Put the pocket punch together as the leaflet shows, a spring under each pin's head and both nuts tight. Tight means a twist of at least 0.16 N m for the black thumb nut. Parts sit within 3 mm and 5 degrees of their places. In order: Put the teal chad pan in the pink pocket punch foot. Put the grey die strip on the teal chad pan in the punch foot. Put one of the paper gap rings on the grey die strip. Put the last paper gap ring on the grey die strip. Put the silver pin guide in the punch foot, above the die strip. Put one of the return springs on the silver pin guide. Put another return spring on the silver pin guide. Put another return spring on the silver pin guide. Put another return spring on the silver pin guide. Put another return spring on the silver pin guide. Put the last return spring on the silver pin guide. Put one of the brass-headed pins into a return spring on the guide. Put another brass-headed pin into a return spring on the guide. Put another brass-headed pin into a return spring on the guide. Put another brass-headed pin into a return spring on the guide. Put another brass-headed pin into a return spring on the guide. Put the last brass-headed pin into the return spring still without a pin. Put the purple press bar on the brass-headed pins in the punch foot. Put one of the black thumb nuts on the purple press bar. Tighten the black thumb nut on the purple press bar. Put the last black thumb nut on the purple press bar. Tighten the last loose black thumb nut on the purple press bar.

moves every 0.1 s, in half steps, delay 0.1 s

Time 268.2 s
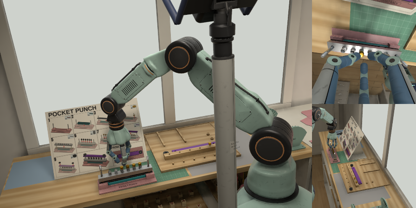C523 R455670512501600500599499489019t500483647i516509647m484509647e519560483

R575486559
R582502564500498500500
R585510563
R585512561501498498500
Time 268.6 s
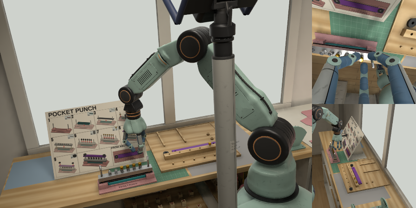C523 R471667525501600500599499490019t500483647i516509647m484509647e529554487

R585512561
R587512557
R588512555500498500500
R590512550
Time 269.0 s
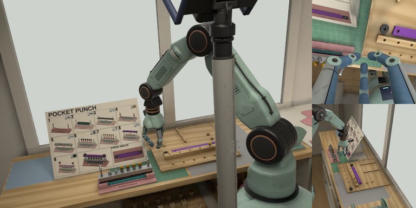C523 R491670537501600500600499491019t500483647i516509647m484509647e538551492

R596512546
R598510540
R600510536
R600510535501498498500
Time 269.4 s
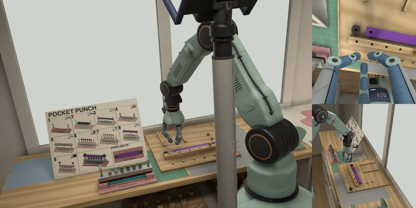C523 R512673547500600499600499491019t500483647i516509647m484509647e547549497

R604508532
R599508532
R594510534500500500500
R583512530500498500500
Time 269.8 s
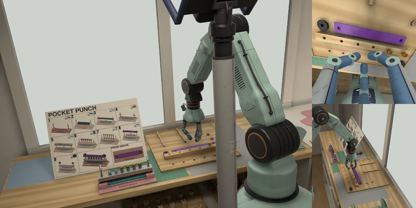C523 R535675554500600499600500492019t500483647i516509647m484509647e557548500

R570514524
R555518518
R540522514
R522518509
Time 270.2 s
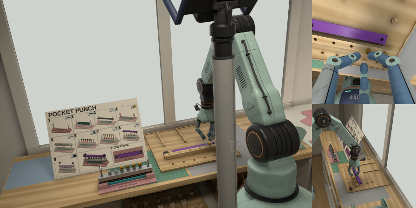C523 R549678559500600499600500493019t500483647i516509647m484509647e564549505

R509510504
hold
hold
hold
hold
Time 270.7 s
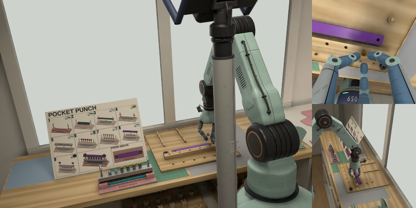C523 R551680560500600500600499493019t500483647i516509647m484509647e564550507

R497510501
R497526503502500501500
R497532503
R500526500
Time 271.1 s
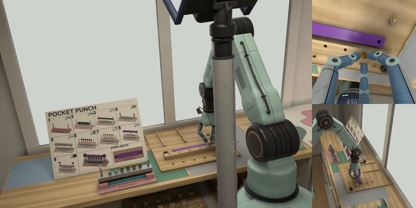C523 R551684560500600500600500493019t500483647i516509647m484509647e564552508

R500514500
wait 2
R500500500
hold
Rt500505500i495497500m504497500
hold
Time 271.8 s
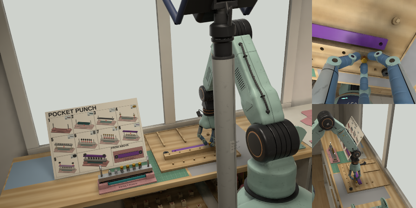C523 R551687560500600500600500493019t500483647i516509647m484509647e563553511

Rt500506500i495497500m505497500
Rt500506500i494497500m505497500
Rt500503499i496498498m504498498
Rt500505497i492495495m508495495
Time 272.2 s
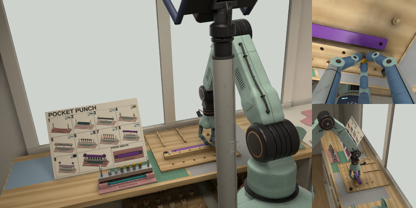C523 R551686560500600500600500493010t500488648i512507648m488507648e563553510

Rt500506495i490494493m509494493
Ri491495494m509495495
Ri491496495
R500488500t500506497m508496496
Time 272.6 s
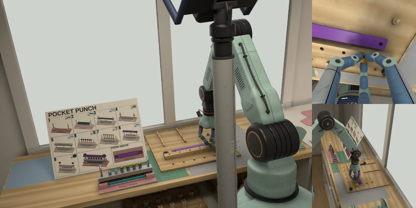C523 R551687560500600500600500493009t500488646i511506647m488506646e563553511

R500468500
R490452494
R466444484
R439454471
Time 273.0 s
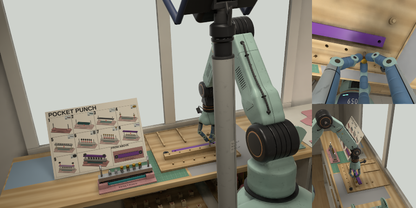C523 R550680560500600501600500493009t500488646i511506646m488506646e564550506

R417470460
R409482454
R407486451
R407486451
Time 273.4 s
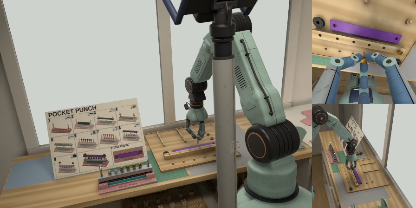C523 R533673552501600501600499493009t500488646i511506646m488506646e558546498

R409486454
R409488454
R409490454
R411490453
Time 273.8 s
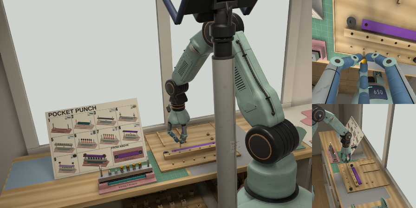C523 R512670541501600501600499493009t500488646i511506646m488506646e550546493

R413490454
R411490453
R407490451499502502500
R407490453
